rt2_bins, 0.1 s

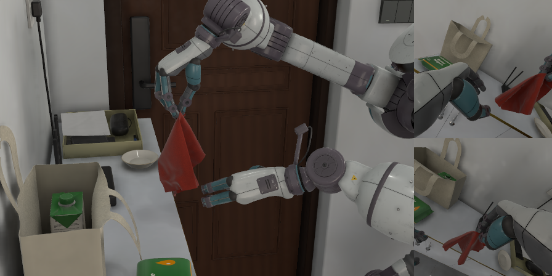R 860 112 1228, 0 0 -100, 100 0 0, 0, tips 23 54 150, 35 68 155, 6 63 152. L 789 259 1084, 44 -76 -47, -87 -49 -1, 42, tips 21 -27 153, 30 -89 155, 6 -89 154. Camera 1044 1404 1679, -18 -91 -37, -98 19 1

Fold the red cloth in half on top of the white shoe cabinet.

0 128 128 128 128 128 128 255 128 128 128 128 128 128 128 128 128 126 124 128 124 125 141 166 128 128 128 128 128 128 128 128 128
